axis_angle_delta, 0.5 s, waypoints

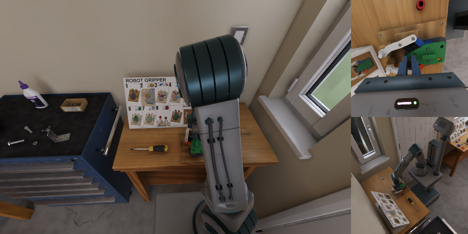R 431 22 79, 0 1 -100, -100 9 0, 9. Base. Camera 3 145 683, 68 -3 -73, -5 -100 0

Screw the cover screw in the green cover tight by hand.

position: 0.0 -0.1 0.1; rotation: -0.38 0.42 0.83 0.3; gripper: 2.4
base: 0.0 0.0 0.0
